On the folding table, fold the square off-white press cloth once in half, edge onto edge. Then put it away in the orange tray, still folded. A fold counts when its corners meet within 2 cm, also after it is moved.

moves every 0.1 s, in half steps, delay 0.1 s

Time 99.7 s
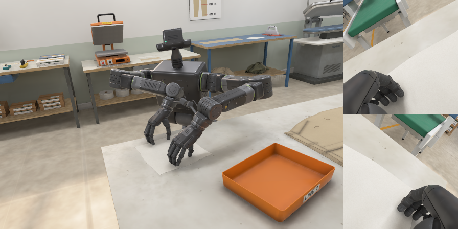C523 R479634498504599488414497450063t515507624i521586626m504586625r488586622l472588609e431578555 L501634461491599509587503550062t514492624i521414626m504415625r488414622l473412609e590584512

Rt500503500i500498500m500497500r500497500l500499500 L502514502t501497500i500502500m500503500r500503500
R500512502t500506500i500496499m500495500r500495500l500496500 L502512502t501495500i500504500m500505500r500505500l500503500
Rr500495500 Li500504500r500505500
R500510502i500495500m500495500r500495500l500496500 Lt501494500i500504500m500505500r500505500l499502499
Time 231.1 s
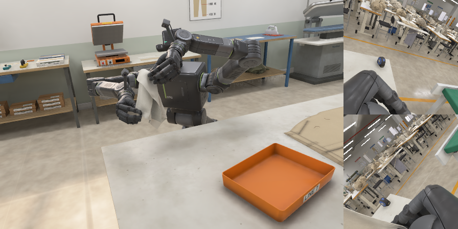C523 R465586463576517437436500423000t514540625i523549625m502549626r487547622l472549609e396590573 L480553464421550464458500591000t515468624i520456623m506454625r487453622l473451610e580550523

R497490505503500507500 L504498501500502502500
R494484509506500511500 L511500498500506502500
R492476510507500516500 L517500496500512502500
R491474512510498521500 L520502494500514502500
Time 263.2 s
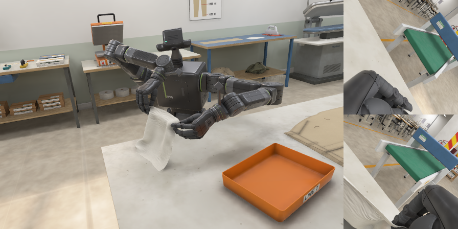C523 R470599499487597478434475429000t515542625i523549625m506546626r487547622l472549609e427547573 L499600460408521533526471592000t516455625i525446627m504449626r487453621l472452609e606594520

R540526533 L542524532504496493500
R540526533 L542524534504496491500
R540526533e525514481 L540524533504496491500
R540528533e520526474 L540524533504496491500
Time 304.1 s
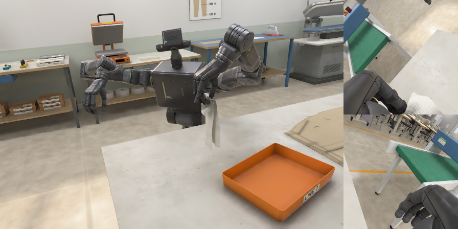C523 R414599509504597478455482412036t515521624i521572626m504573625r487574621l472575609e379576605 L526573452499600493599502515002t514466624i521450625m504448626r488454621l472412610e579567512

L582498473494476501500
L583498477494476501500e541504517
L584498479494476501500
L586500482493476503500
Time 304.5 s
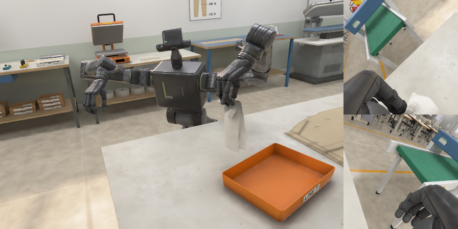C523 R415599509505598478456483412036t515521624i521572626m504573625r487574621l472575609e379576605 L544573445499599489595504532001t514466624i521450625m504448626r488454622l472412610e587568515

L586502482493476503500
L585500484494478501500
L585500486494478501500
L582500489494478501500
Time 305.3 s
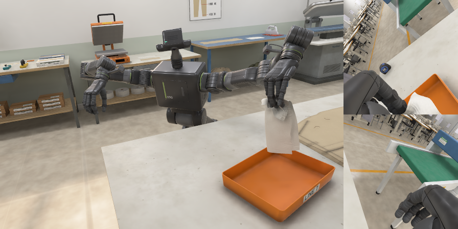C523 R415599509505598478456483412036t515521624i521572626m504573625r487574621l472575609e379576605 L579575438502598481580510559001t513465624i521450625m504448626r488453622l472412610e602572522

L550498495496486501500
R497498503 L542500497496488501500
L533500497498492500500
L527498498498492500500
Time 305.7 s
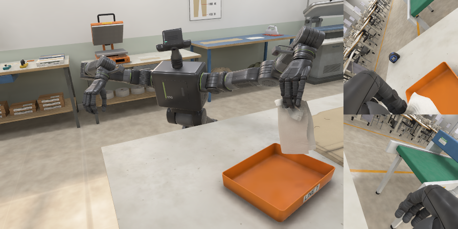C523 R414599509505598478456483412036t515521624i521572626m504573625r487574621l472575609e379576605 L589575436502598479574513566001t513465624i521450625m504448626r488453622l472412610e604573524

L516496499
hold
L501496504
hold
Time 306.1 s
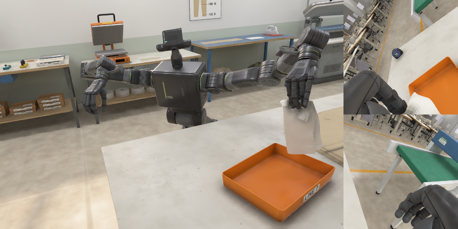C523 R414599509505598478456483412036t515521624i521572626m504573625r487574621l472575609e379576605 L593575436503598478572513568001t513465624i521450625m504448626r488453622l472412610e605573524

hold
hold
hold
R497498503 L497496503
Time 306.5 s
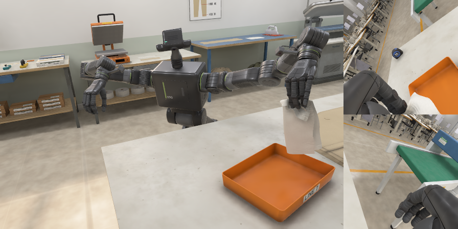C523 R414599509505598478456483412036t515521624i521572626m504573625r487574621l472575609e379576605 L593575436503598478572513568001t513465624i521450625m504448626r488453622l472412610e605573524

hold
hold
L497496503
hold
hold
L499496504
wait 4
L505516507504502501500
L508538510510504502500
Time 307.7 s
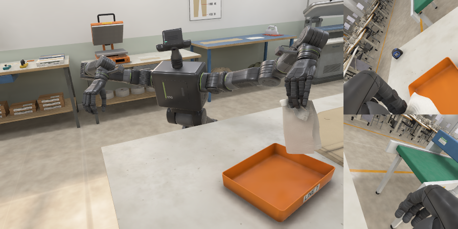C523 R414599509505598478456483412036t515521624i521572626m504573625r487574621l472575609e379576605 L592575436503598478572513568001t513465624i521450625m504448626r488453622l472412610e605573524

L509556506512506501500
L503562503512506501500
L489562494510504500500
L475556484508504502500e490514488
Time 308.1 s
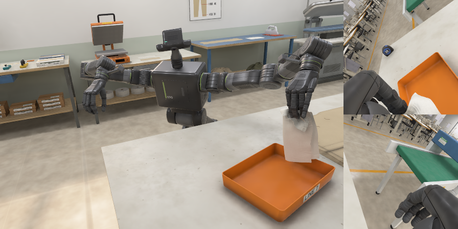C523 R414599509505598478456483412036t515521624i521572626m504573625r487574621l472575609e379576605 L594586437502599486574508566001t513465624i521450625m504448626r488453622l472412610e606578524

L464550478e488512487
L460548475502502500500e485512483
L458546475
L458544475
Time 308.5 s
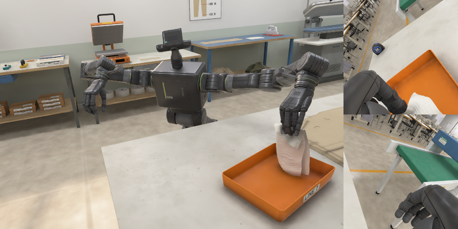C523 R414599509505597478456483412036t515521624i521572626m504573625r487574621l472575609e379576605 L586599432501599490576506565001t513465624i521451625m504448626r488453622l472412610e603581520

L458544475500500502500
L455544472
L457544472
L459542473496498499500
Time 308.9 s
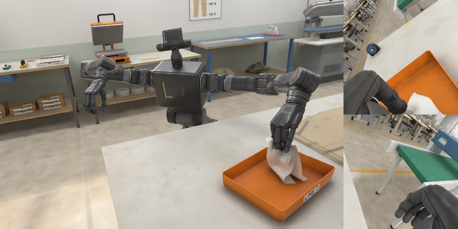C523 R414599509505598478456483412036t515521624i521572626m504573625r487574621l472575609e379576605 L579608426500600490576507565001t513465624i521451625m504448626r488453622l472412610e600584518

L459542473
L456544474494498501500
L456544474494498501500
L458544475494496501500
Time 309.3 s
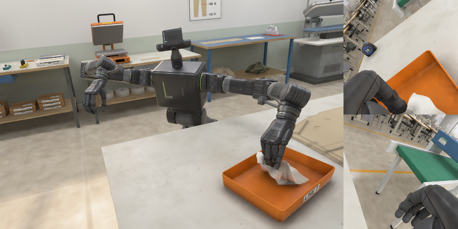C523 R414599509505598478456483412036t515521624i521572626m504573625r487574621l472575609e379576605 L570618420500599488575508565001t513465624i521450625m504448626r488453622l472412610e596588514

L462546477494496499500
L467546481e478516487
L476540487496500499500e484512490
L485530493
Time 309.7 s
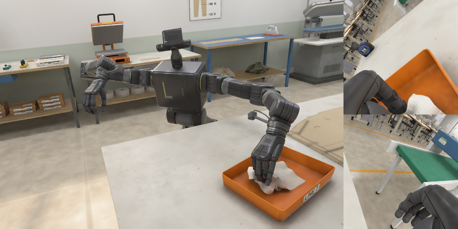C523 R414599509505598478456483412036t515521624i521572626m504573625r487574621l472575609e379576605 L562628414501599485574510567001t513465624i521450625m504448626r488453622l472412610e592592512

L496514499
hold
L499498504500498500500
hold
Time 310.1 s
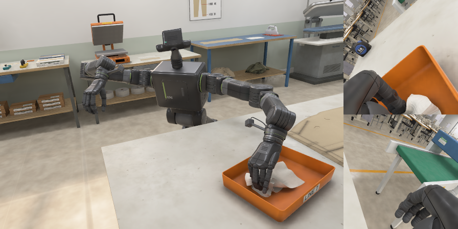C523 R414599509505597478456483412036t515521624i521572626m504573625r487574621l472575609e379577605 L561633413501599483574511566001t513465624i521451625m504448626r488453622l472412610e591594511

L500498502
hold
hold
hold
R526496493498496500500
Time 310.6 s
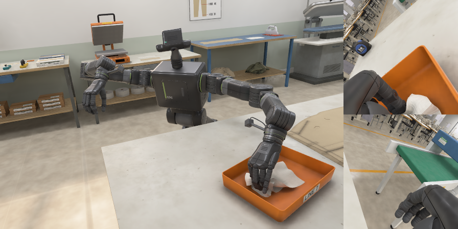C523 R414599509505598478456483412036t515521624i521572626m504573625r487574621l472575609e379577605 L560633413501599484574510567001t513465624i521451625m504448626r488453622l472412610e591594511

R555492483498490502500
R581488477495486503500
R591486475495484503500
R598486472495482503500
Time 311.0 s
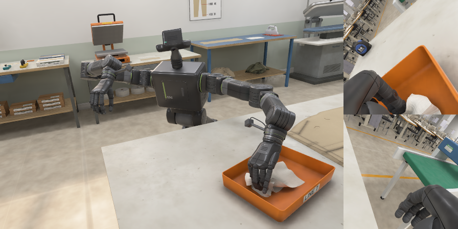C523 R426598505505597477462480410036t515521624i521572626m504573625r487574621l472575609e381575599 L560633413501599484574510567001t513466624i521451625m504448626r488453622l472412610e591594511

R599486470495482503500e541476443
R599486470494482501500
R600486471493482503500
R598486472493482503500
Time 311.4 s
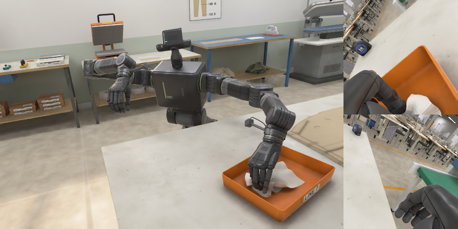C523 R447595498507596474475476406036t515521624i521572626m504573625r487574621l472575609e390570587 L561633413501599484574511567001t513465624i521451625m504448626r488453622l472412610e591593511

R600486471493482503500
R598486472494482501500
R598486472494482501500
R598484472493482503500
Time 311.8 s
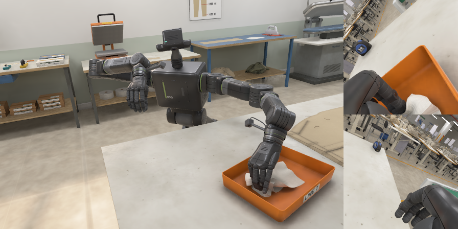C523 R469593492508595471488472405036t515521624i521572626m504573625r487574621l472575609e401568576 L560633413501599484574510567001t513465624i521451625m504448626r488453622l472412610e591593511

R599484470493482503500
R599486470493482503500
R598486472493482503500
R596486474493482503500
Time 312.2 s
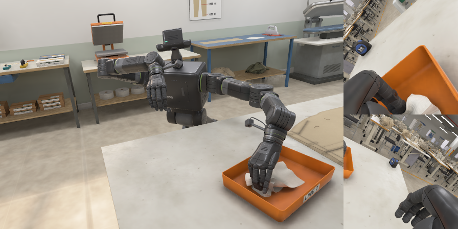C523 R490590485510594469501468405036t515521624i521572626m504573625r487574621l472575609e415566566 L560633413501599484574510567001t513465624i521451625m504448626r488453622l472412610e591593511

R589486474496484501500
R578490478496486501500e567482484
R565490481496488501500e559480490
R548490486496490501500e544490493 L499498504
